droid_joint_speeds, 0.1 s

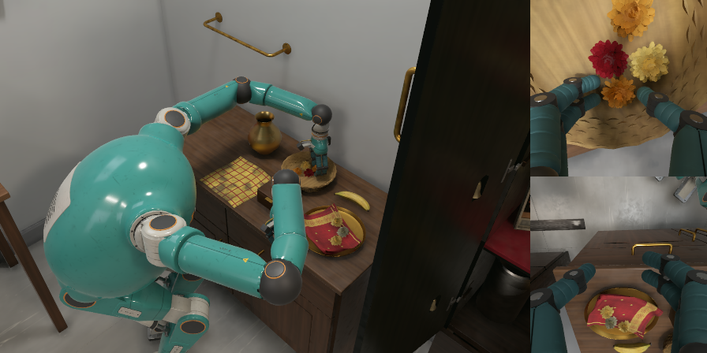R joints 127 73 -73 128 103 -90 -45, 423 -139 137, 0 0 -100, -63 78 0, 52, tips 0 -35 145, 12 34 146, -12 34 147. L joints 104 72 -66 84 -92 86 134, 613 302 23, 0 0 -100, -14 99 0, 40, tips 0 29 145, 12 -28 147, -12 -28 147. Torso joints 220. Base. Camera 270 -1040 1213, 8 74 -67, 99 -12 -1

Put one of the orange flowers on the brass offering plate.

[0.00, 0.00, 0.00, 0.00, 0.00, 0.00, 0.00, 0.59, 0.000, 0.000, 0.000, 0.000, 0.000, 0.000, 0.000, 0.000, 0.000, 0.00, 0.00, 0.00, 0.00, 0.00, 0.00, 0.00, 0.76, 0.000, 0.000, 0.000, 0.000, 0.000, 0.000, 0.000, 0.000, 0.000, 0.000, 0.000, 0.000, 0.00]
